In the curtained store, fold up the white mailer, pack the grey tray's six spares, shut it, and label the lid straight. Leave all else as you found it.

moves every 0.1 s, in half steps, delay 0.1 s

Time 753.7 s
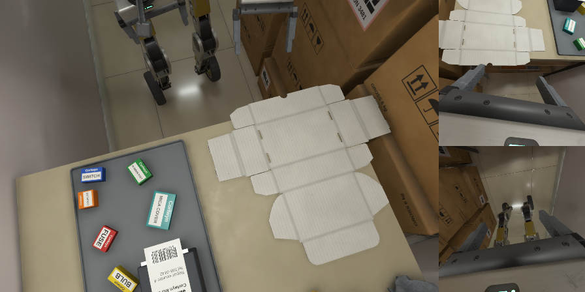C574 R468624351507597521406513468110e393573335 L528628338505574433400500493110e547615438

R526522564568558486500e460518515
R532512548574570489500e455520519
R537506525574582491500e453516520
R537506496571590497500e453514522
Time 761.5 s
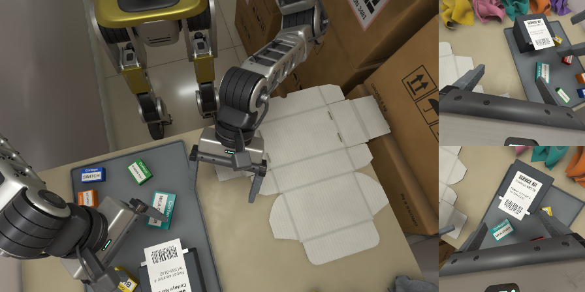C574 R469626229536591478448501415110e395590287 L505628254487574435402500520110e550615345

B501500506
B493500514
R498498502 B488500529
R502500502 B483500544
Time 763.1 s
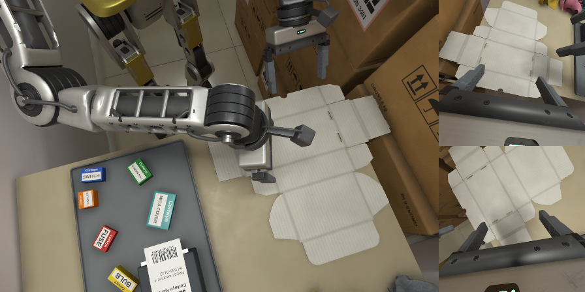C574 R530626278542591500499500400110e437590290 L548628318522574437406500467110e539615419

hold
hold
hold
hold
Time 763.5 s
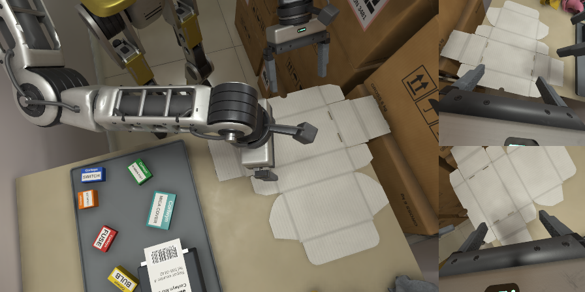C574 R530626278542591500499500400110e437590290 L548628318523574437406500467110e539615419

hold
hold
Le475516493
Le453530486
Le446532483
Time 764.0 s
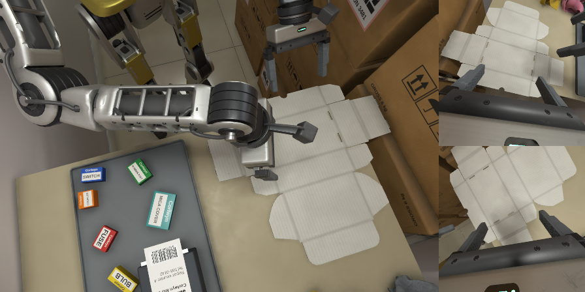C574 R530626278542591500499500400110e437590290 L548628318523574437406500467110e537616419

Le450526484
hold
hold
hold
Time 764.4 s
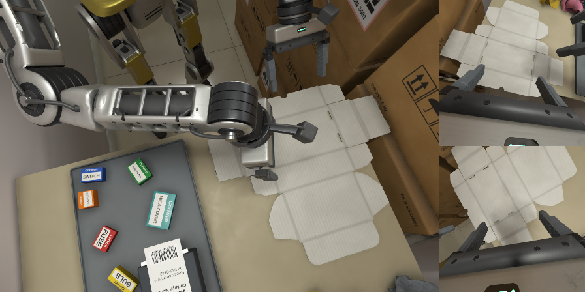C574 R530626278542591500499500400110e437590290 L548628318522574437406500467110e528621416

R497536490500502500481 L517540494500502500487
R497572477500504500462 L530580488500504500474
R497586473500504500500 L534602488500506500500
R499574476500504500500 L531600490500506500493
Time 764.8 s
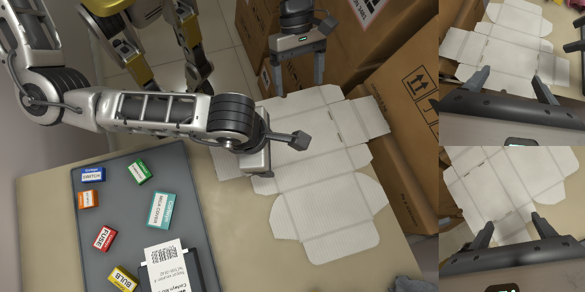C574 R530634276542591500498501400072e437593291 L551636317522574437405501468084e528622418

R498546486 L527588493
R499516494498502500500 L521574494500502500500
L511556495
L500538498
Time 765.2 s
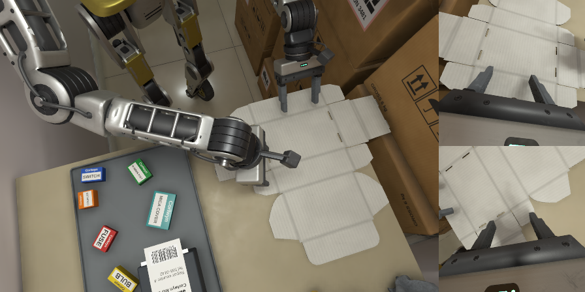C574 R530644273542591499496500400072e437596293 L557655315520575436404500471077e527622419

L474520497
L450516494
L435516490502498502500
L437516488
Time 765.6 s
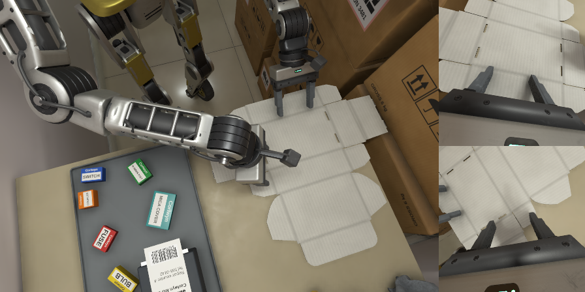C574 R530644273542591498496500400072e437596293 L553658314520573435404500471076e524624419

L456516495
L478516499
L490516503
hold
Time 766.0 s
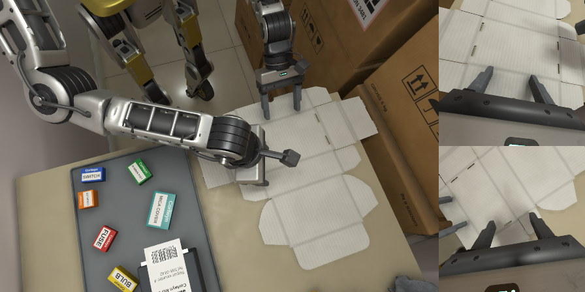C574 R529644273542591498495500400072e437596293 L546658312521573435405500470077e519625418

hold
hold
hold
R500502498
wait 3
L490478517506502501473
